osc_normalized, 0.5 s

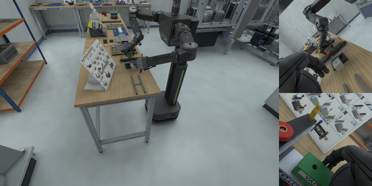R 444 -54 981, -1 0 -100, 100 -1 -1, 53, tips 13 6 105, 20 72 105, 5 72 105, -9 35 50, -18 34 46. L 445 355 1070, -1 -34 -94, -1 94 -34, 52, tips 13 -7 105, 20 -71 106, 6 -72 105, -9 -34 55, -18 -33 50. Base. Camera 655 1177 1595, -19 -71 -67, -97 23 2

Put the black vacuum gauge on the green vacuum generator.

[0.002, 0.003, 0.125, 0.000, 0.000, 0.000, -0.34, 0.002, 0.010, -0.002, 0.000, 0.000, 0.000, 0.000, 0.000, 0.000, 0.001, 0.003, 0.012, -0.007, 0.002, 0.003, 0.000, 0.000, 0.000, 0.000, 0.000, 0.000, -0.29, 0.000, 0.000, 0.000, 0.000, 0.000, 0.000, 0.000, 0.000, 0.000, 0.000, 0.000, 0.000, 0.000, 0.000, 0.000, 0.000, 0.000, 0.000]
